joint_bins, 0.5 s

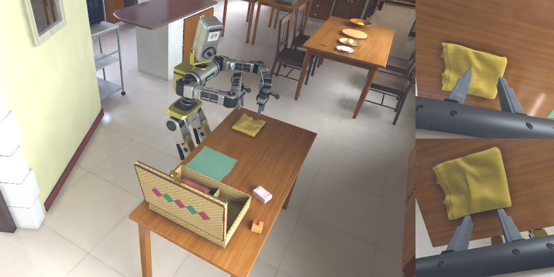R joints 88 -7 -89 104 -105 96 110, 311 113 160, 24 2 -97, 0 -100 -2, 46. L joints 89 31 -84 94 -91 96 63, 460 116 173, -1 2 -100, 0 -100 -2, 46. Torso joints 387. Base. Camera 965 -1698 1287, -35 72 -60, 87 49 8

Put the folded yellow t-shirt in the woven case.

104 166 99 163 85 96 137 107 106 94 106 107 103 115 142 107 128 128 128 128
